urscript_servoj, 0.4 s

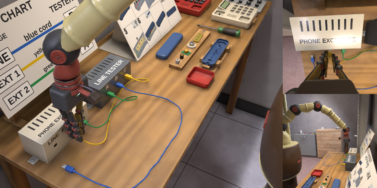R joints -26 46 25 64 0 45 29, 671 319 63, 0 0 -100, -6 -100 0, 13. Torso joints 305. Camera 254 766 716, 33 -68 -66, -90 -45 1
servoj([-0.4592, 0.7996, 0.4385, 1.1097, 0.0034, 0.7885, 0.5146])
rq_move(230)
set_torso([0.305])

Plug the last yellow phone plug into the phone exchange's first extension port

servoj([-0.4739, 0.7768, 0.4624, 1.1451, 0.0034, 0.7530, 0.5292])
rq_move(255)
